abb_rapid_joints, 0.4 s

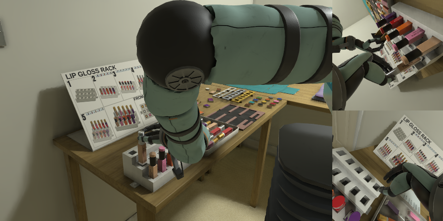R joints 74 40 -76 105 64 -92 127, 519 -48 128, 3 16 -99, 98 -18 0, 21, tips 13 23 104, 18 56 105, 4 56 105. L joints 92 56 -124 116 -28 -59 80, 525 120 148, 94 0 -33, -1 100 -3, 12, tips 13 -27 104, 18 -51 105, 4 -52 105. Torso joints 264. Base. Camera 224 652 466, 37 -85 -37, -92 -40 0
T_ROB_R: MoveAbsJ [73.9,40.2,-75.5,105.0,64.2,-92.1,127.4], vmax, fine, tool0;
T_ROB_R: g_MoveTo 20.8;
T_ROB_R: Set_thumb [12.7,22.7,104.3];
T_ROB_R: Set_index [17.8,55.9,105.1];
T_ROB_R: Set_middle [3.6,56.3,105.4];
T_ROB_L: MoveAbsJ [91.6,56.2,-123.7,116.4,-28.4,-59.5,79.8], vmax, fine, tool0;
T_ROB_L: g_MoveTo 11.6;
T_ROB_L: Set_thumb [12.7,-27.1,103.9];
T_ROB_L: Set_index [18.0,-50.6,105.1];
T_ROB_L: Set_middle [3.8,-51.9,105.1];
Set_torso [264.5];
Set_base [0.0,0.0,0.0];

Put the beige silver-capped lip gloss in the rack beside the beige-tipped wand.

T_ROB_R: g_MoveTo 20.9;
T_ROB_R: Set_thumb [12.7,22.5,104.3];
T_ROB_R: Set_index [17.7,56.4,104.9];
T_ROB_R: Set_middle [3.1,55.8,105.2];
T_ROB_L: MoveAbsJ [92.0,56.6,-124.1,116.3,-29.2,-58.3,79.8], vmax, fine, tool0;
T_ROB_L: g_MoveTo 0.2;
T_ROB_L: Set_thumb [14.2,-43.0,98.0];
T_ROB_L: Set_index [16.9,-40.6,101.0];
T_ROB_L: Set_middle [4.0,-44.9,102.1];
